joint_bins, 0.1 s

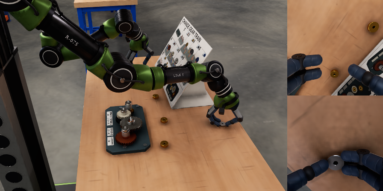R joints -14 35 51 -31 -57 -128, 710 -109 0, 0 0 -100, -89 45 -1, 18, tips 0 -18 129, 12 17 131, -12 17 131. L joints -11 -11 132 -26 -89 -144, 419 203 121, 0 0 -100, 85 52 0, 38, tips 0 28 130, 12 -27 130, -12 -27 131. Torso joints 715. Base. Camera 327 -951 698, 8 84 -53, 99 -10 -2

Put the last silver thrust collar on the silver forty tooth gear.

128 127 131 129 126 127 5 128 128 128 128 128 128 128 128 128 128 128 128 128 128 128 75 128 128 128 128 128 128 128 128 128 128 128 128 128
